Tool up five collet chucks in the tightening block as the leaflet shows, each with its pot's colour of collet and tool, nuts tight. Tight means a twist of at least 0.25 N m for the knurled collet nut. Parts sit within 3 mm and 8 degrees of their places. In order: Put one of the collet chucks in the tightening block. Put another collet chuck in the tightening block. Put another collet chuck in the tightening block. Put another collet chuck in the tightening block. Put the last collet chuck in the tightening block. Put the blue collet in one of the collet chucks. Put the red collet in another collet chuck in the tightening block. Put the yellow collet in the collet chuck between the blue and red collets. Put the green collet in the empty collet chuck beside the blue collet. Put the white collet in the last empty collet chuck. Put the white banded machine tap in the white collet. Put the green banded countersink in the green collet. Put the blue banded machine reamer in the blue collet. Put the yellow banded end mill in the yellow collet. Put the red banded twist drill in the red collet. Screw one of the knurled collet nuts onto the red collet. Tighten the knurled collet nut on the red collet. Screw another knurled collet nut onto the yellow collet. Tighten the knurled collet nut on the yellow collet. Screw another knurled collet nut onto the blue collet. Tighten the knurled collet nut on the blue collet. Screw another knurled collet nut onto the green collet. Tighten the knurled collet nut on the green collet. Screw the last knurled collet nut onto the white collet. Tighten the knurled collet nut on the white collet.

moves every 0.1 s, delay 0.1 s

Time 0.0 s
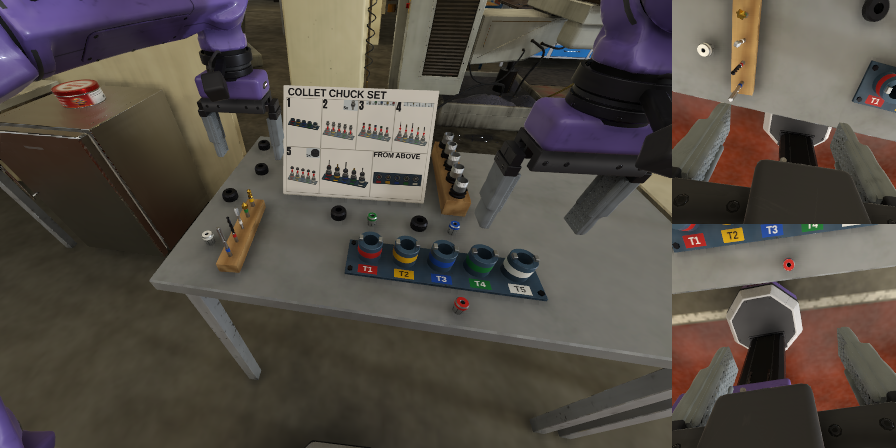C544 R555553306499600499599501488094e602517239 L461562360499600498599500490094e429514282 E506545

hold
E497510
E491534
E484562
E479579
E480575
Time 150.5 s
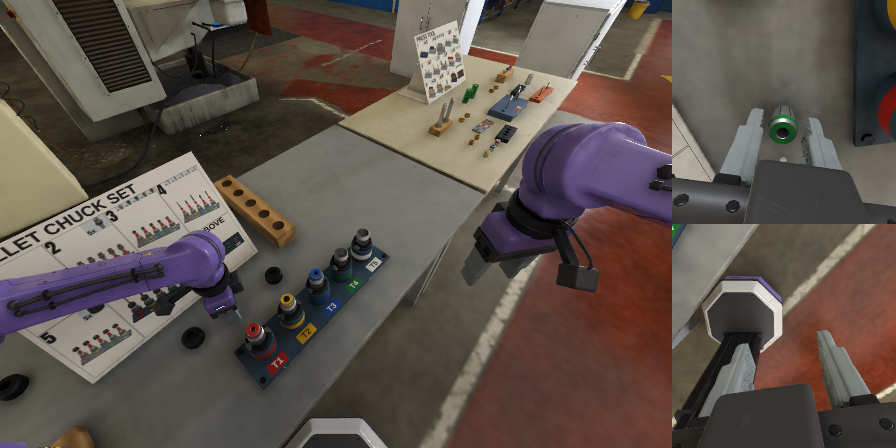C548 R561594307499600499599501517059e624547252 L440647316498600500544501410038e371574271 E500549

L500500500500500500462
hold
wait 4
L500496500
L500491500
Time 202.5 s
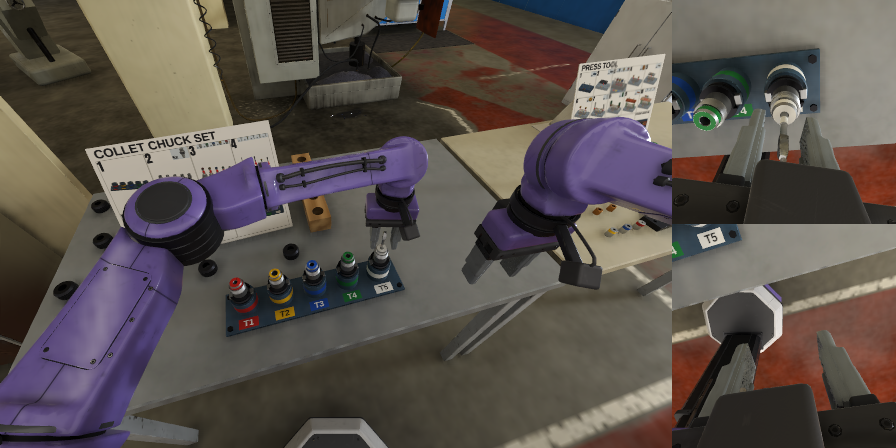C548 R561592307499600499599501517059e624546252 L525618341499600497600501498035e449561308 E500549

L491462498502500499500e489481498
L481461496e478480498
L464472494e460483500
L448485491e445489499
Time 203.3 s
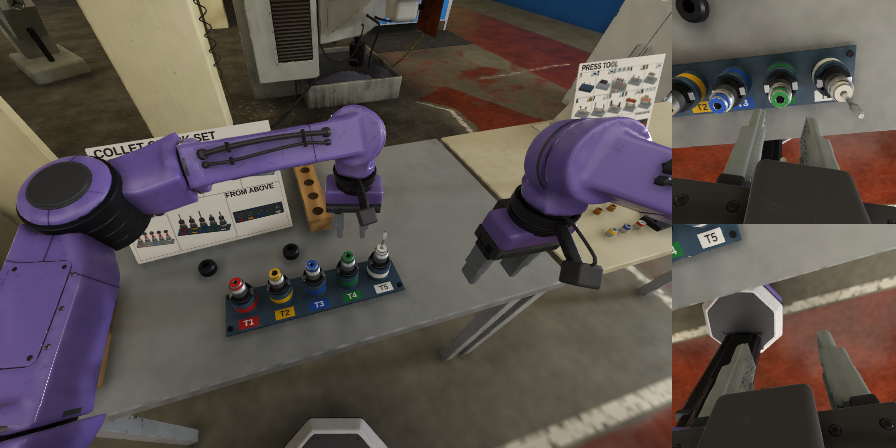C548 R561592307499600499599501517059e624546252 L504605338500600499600500498035e428553307 E500549

L431503486e436504480
L431504485e437505475
L430504485e439507471
L429503485e441508466
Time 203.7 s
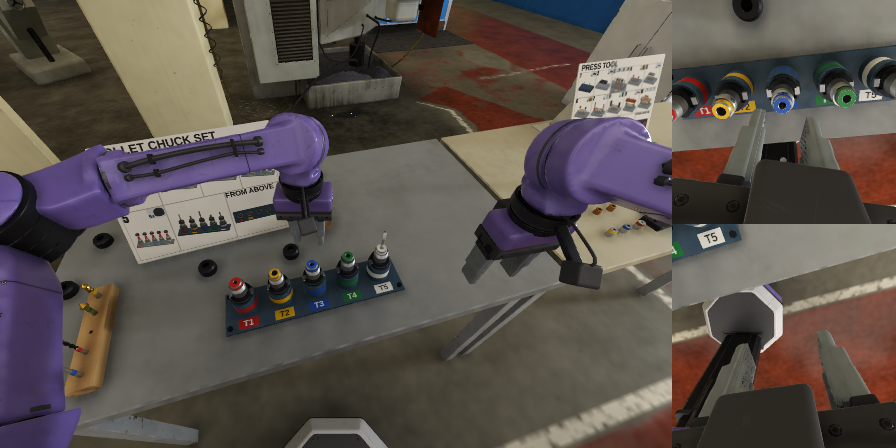C548 R561592307499600499599501517059e624546252 L483606335500600499600500498035e407554302 E500549

L429502485e444510463
L430501485e447511459
L430501486e451512456
L430502487e455513454
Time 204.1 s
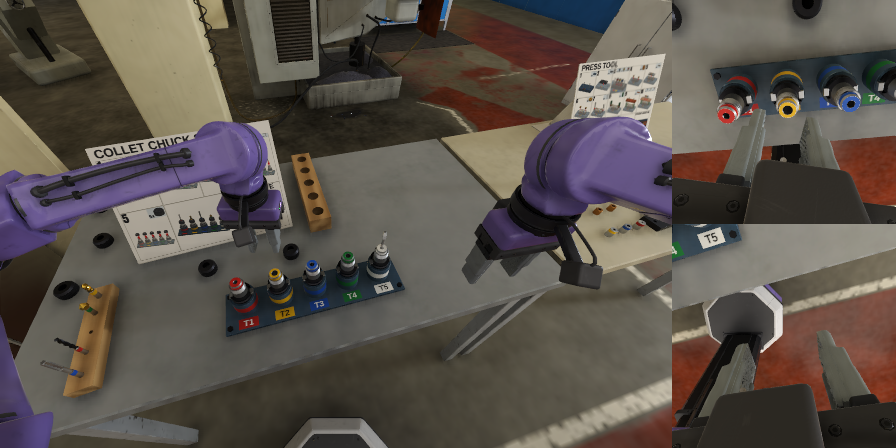C548 R561592307499600499599501517059e624546252 L464606331500600499600500498035e389557291 E500549

L430503487e459515451
L429504487
L429505487
L429505486
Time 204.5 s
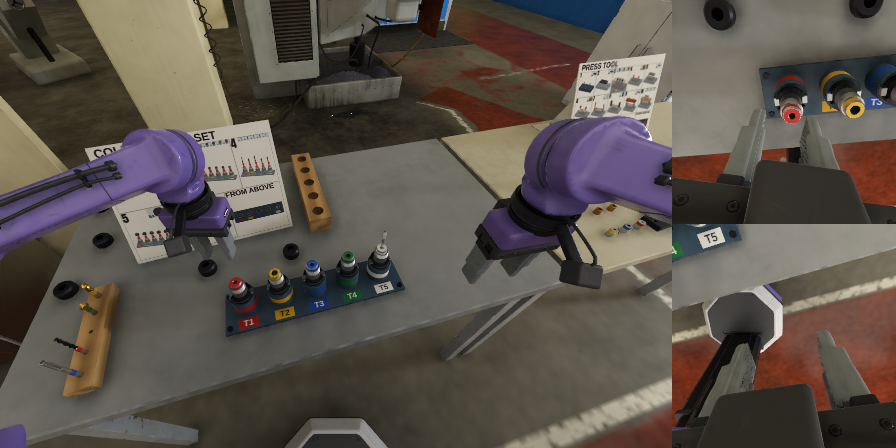C548 R561592307499600499599501517059e624546252 L440606327500600499600500498035e375561277 E500549

L429505486
L429505485
L428505485
L428505485499499501504
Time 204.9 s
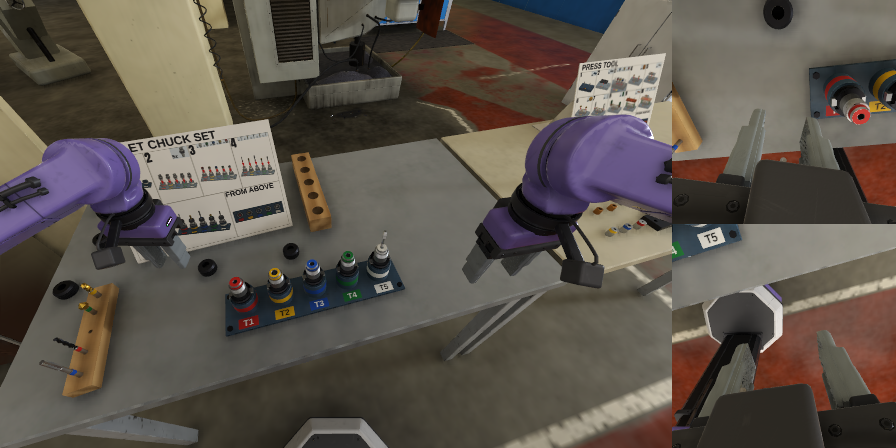C548 R561592307499600499599501517059e624546252 L418607324500600499600500498035e367566260 E500549

L429504486
L429504487
L430505488e497510463
L430507489500500501503
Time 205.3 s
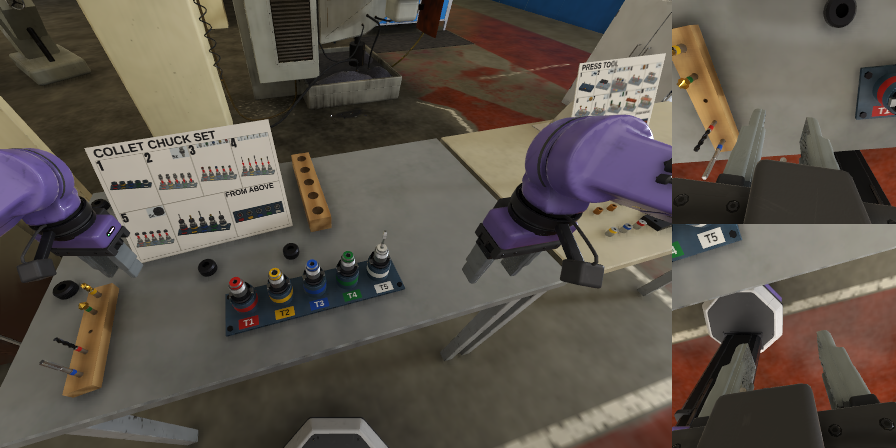C548 R561592307499600499599501517059e624546252 L396609320500600499600500498039e363572246 E500549

L431508489
L433511489
L439515490
L447521491
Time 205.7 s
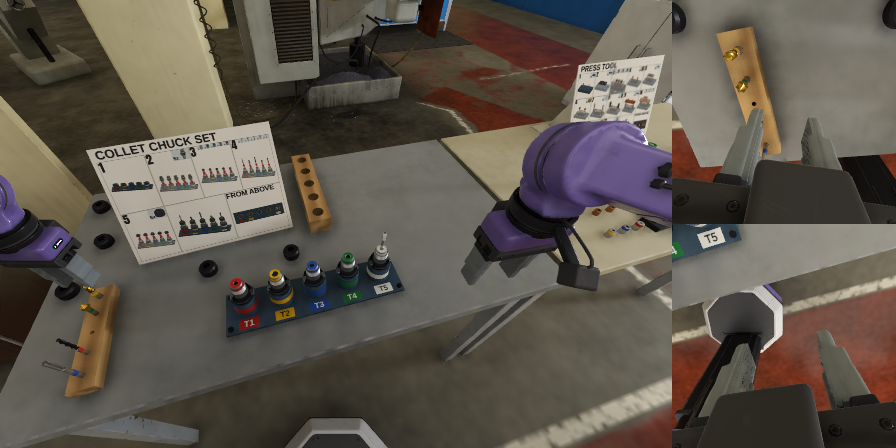C548 R561593307499600499599501517059e624547252 L376612317500600499600500498038e363576236 E500549

L464530494
L479535496
L491536498
L497532499
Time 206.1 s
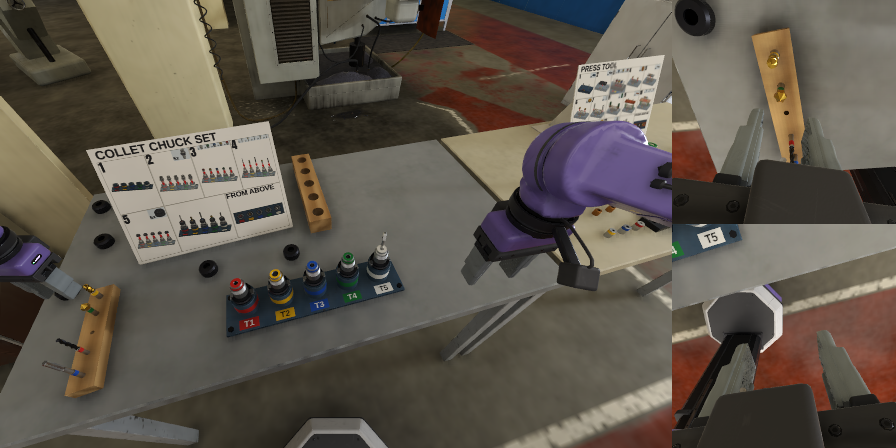C548 R561593307499600499599501517059e624547252 L365620316500600499600500498038e363578232 E500549

L499526500
L500519500
hold
L500505499
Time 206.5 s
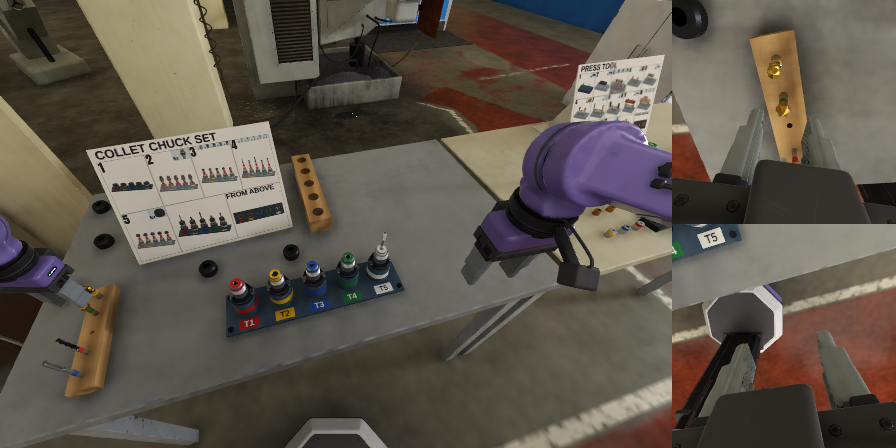C548 R561593307499600499599501517059e624547252 L364629315499600498600501498038e363579231 E500549

hold
hold
hold
L500501500500500500503
L499504501
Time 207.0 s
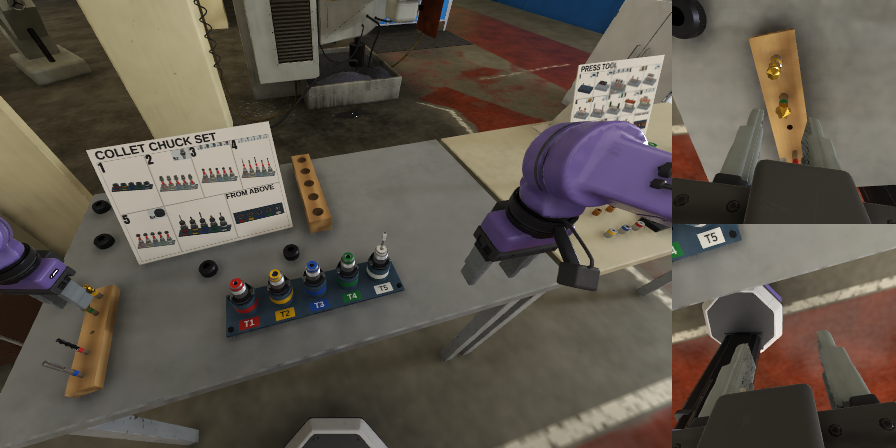C548 R561593307499600499599501517059e624547252 L364630315499600499600501498038e363579230 E500549

L499508501499500500492
L499514501
L499518501499500500489
L499520501
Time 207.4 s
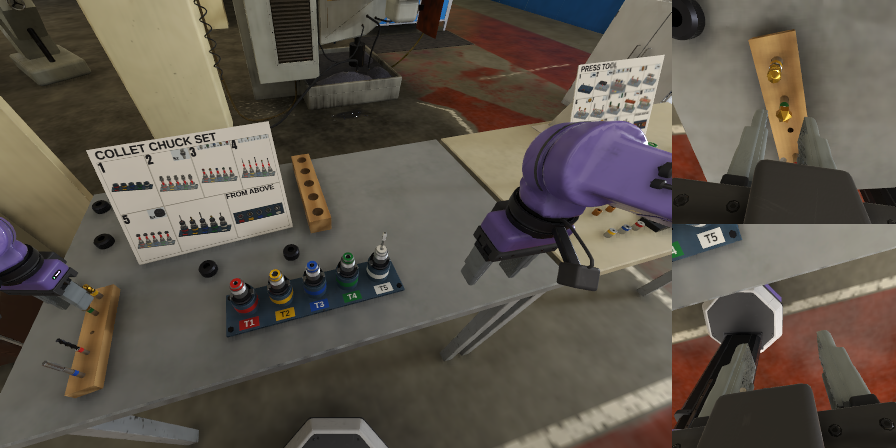C548 R561593307499600499599501517059e624547252 L363632315499600498600501498031e363579231 E500549

L500519501
L500515501
L500512500
L500507500
